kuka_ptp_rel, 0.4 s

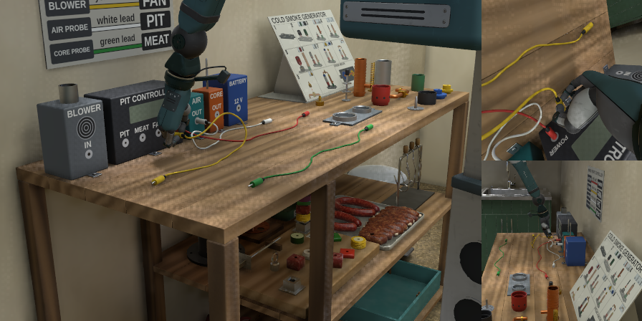R joints -23 71 82 8 -98, 625 204 843, 55 -41 -73, -22 76 -60, 1, tips 17 35 107, 19 58 108, 7 45 63. Torso joints 803. Base. Camera -511 832 1192, 78 -55 -30, -58 -81 -2

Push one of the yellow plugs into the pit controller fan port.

PTP_REL {A1 0.08, A2 1.66, A3 -3.34, A4 2.15, A5 -0.78}
GRIP(0.0)
